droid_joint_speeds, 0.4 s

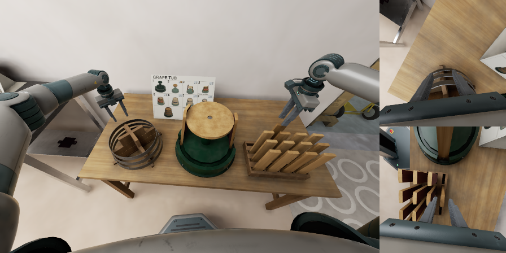R joints 73 72 -75 106 85 -90 -45, 530 -480 283, 0 1 -100, 98 -20 0, 36. L joints 78 34 -97 54 -88 75 53, 742 364 145, -4 -3 -100, 55 -84 0, 60. Torso joints 787. Base. Head -5 52. Camera 131 -8 786, 62 -5 -79, -8 -100 0

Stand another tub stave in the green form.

[-0.10, 0.00, -0.02, -0.03, -0.06, 0.11, -0.04, 0.72, 0.00, 0.00, 0.00, 0.01, 0.00, 0.00, 0.01, 0.53, 0.000, 0.000, 0.000, 0.000, 0.00, 0.00]
